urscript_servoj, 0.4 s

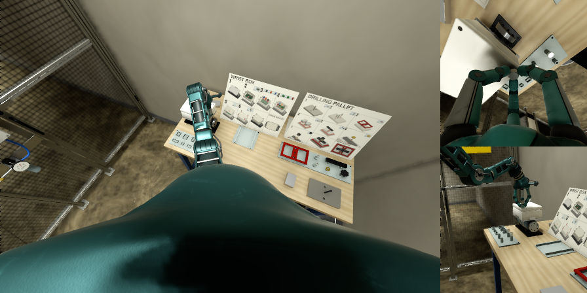R joints -12 39 68 -16 -70 -157, 640 94 179, 0 -1 -100, -98 18 0, 16, tips 0 -16 152, 14 8 152, -15 8 152. Torso joints 826. Base. Camera 93 1 853, 45 1 -89, 1 -100 0
servoj([-0.2175, 0.6779, 1.1833, -0.2765, -1.2155, -2.7354])
rq_move(227)
set_thumb([0.000, -0.016, 0.152])
set_index([0.014, 0.008, 0.152])
set_middle([-0.015, 0.008, 0.152])
set_torso([0.826])
set_base([0.000, 0.000, 0.0000])

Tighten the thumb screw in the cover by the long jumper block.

servoj([-0.2492, 0.7158, 1.1100, -0.4534, -1.2962, -2.4177])
rq_move(254)
set_thumb([0.000, -0.008, 0.148])
set_index([0.005, 0.003, 0.147])
set_middle([-0.004, 0.002, 0.147])
set_base([0.000, 0.000, -0.0001])
